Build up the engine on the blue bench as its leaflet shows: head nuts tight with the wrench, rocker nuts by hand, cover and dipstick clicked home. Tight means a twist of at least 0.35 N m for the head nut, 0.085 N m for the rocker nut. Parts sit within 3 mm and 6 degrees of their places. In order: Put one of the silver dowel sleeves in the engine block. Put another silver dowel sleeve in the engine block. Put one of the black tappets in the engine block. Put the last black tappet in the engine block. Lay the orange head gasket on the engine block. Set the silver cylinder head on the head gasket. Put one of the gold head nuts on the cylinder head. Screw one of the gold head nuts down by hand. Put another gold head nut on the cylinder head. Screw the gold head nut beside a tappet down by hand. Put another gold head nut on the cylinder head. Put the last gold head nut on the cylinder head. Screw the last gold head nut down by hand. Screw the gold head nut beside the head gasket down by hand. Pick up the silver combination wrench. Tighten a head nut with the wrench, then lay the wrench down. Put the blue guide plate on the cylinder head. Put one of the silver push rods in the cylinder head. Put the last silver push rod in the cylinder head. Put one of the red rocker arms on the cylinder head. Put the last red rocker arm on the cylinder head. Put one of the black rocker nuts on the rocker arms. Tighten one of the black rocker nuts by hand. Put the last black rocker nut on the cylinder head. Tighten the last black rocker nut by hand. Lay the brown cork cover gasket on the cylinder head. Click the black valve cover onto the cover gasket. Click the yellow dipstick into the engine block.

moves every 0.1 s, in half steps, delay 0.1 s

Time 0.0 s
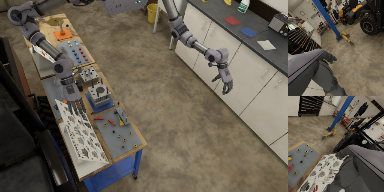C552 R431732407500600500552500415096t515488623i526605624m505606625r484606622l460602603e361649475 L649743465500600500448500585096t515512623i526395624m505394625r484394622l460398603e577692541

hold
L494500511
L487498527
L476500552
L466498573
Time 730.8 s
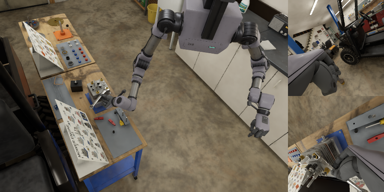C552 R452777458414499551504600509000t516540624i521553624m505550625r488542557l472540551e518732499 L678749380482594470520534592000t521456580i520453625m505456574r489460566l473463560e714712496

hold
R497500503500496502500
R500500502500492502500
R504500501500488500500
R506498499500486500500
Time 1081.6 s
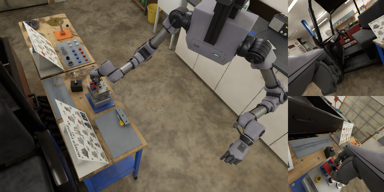C552 R442761474500600500420500561001t515535623i521559625m505545563r488543556l472540551e522724514 L627746343470594482561534572000t521456580i520453625m505456574r489460566l473463560e714710427

R500498500500502500500
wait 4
R500496500
hold
hold
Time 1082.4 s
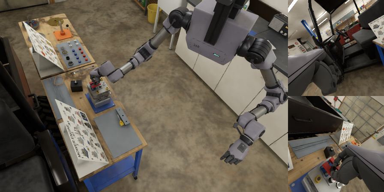C552 R442761474500600500421500561001t516535623i522559625m505545563r488543556l472540551e522724514 L627746343470594482561534572000t521456580i520453625m505456574r489460566l473463560e714710427

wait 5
Rt501508498i499493498
Rt501503499i500497499
Rt500499500i500500499
Ri500501500
Rt500499500
Ri500501500
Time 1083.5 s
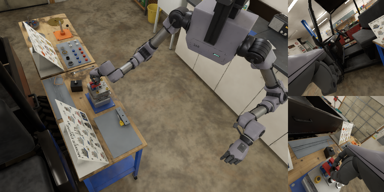C552 R442761474500600500421500561004t515533624i522561625m505545563r488543556l472540551e522724514 L627746343470594482561534572000t521456580i520453625m505456574r489460566l473463560e714710427

Rt500498500i500502500
hold
R500500500500498500500i500501500
R498500498500484500500t500498500i500501500m500499505r500498504l500498504
R498502498500464498500t500497500i500502500m500498507r500497506l500499504
R496502501500442498500t500497501i500502501m500498508r500498507l500499505
R497500503500426500500m500500506r500499506l500499505
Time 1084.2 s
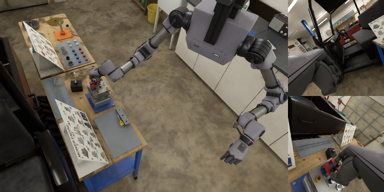C552 R442761474501600500414500552008t515530624i522563625m505543567r489541560l473539554e522724517 L627746343470594482561534572000t521456580i520453625m505456574r489460566l473463560e714710427

R497500503500420500500m500501504r500500504
R498500500498416500500l500499503
R498498498498416500500
R498498498498416498500m500500501
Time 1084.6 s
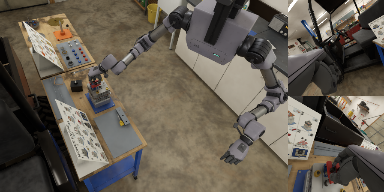C552 R441761474500600501400500499011t515528625i522564626m505543573r489540566l473538559e520717536 L627746343470594482561534572000t521456580i520453625m505456574r489460566l473463560e714710427

R498500498498418498500
R498500498498418498500
R498500498498418498500
R498498498498414498500
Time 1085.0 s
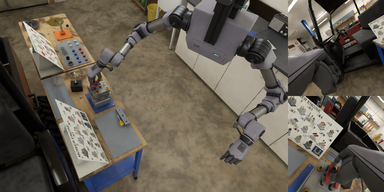C552 R441761473500600502417501444011t515528625i522564626m505543574r489540566l473537559e512703550 L627746343470594482561534572000t521456580i520453625m505456574r489460566l473463560e714710427

R496498499498416498500
R498498498498418498500
R498496498498432500500
R500496498498450500500t500502500i500498500
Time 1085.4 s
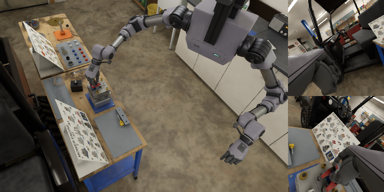C552 R440761473500600501463501407011t515528625i522564626m505543574r489540566l473537559e504692551 L627746343470594482561534572000t521456580i520453625m505456574r489460566l473463560e714710427

R500498498500470498500t500506500i500495500
Rt500505499i500496499
R500500500t500501500i500498500
R500500502500502500500t500501500i500499500
